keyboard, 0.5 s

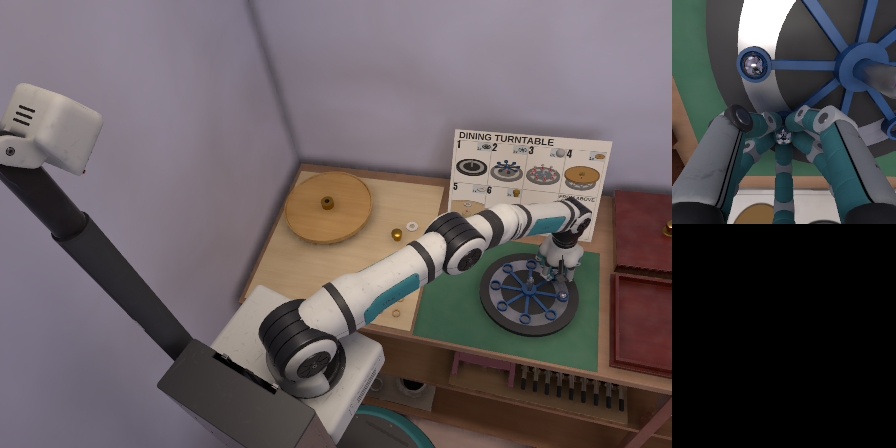R 395 1310 795, 0 100 0, -33 0 94, 17, tips 0 -17 146, 16 -5 145, 10 13 146, -9 13 146, -16 -5 146. Base. Camera 1352, -13 78 62, 99 17 0

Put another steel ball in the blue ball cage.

> r15 z10 thumb 0 -7 1 index 8 -2 1 middle 5 6 1 ring -5 6 1 little -7 -2 1
